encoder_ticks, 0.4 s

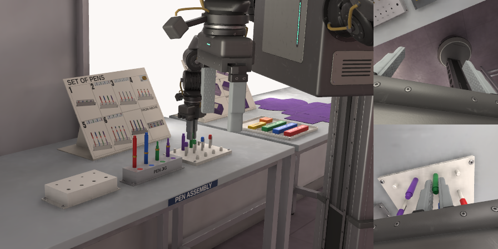R joints 70 98 -135 90 -25 3 -41, 126 -696 917, 0 0 -100, -83 -56 0, 12. L joints -31 134 26 119 -60 25 148, 434 413 1271, 0 0 -100, 0 -100 0, 110. Torso joints 936. Base. Camera 730 1197 1465, -29 -93 -25, -96 29 3
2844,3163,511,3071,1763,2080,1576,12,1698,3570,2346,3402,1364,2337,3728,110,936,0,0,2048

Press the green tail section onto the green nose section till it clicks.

2838,3194,566,3094,1714,2072,1558,0,1700,3568,2345,3404,1364,2337,3727,110,936,0,0,2048
